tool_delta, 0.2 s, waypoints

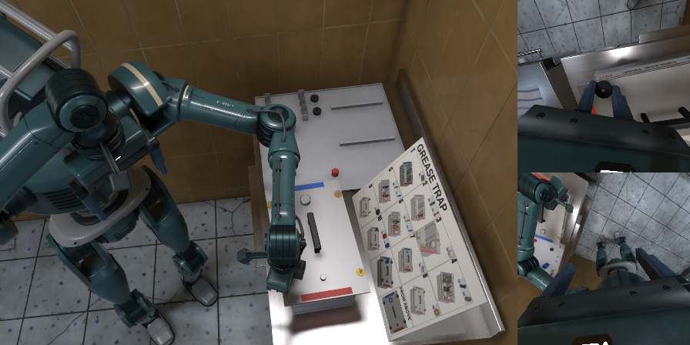R -251 581 373, 0 100 0, -72 0 -69, 110. L -10 978 356, -1 100 -1, 31 1 95, 29. Base. Camera 1144, -6 83 56, 100 7 0

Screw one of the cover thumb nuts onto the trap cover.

R500500501 L500500504500500598495 B500500500
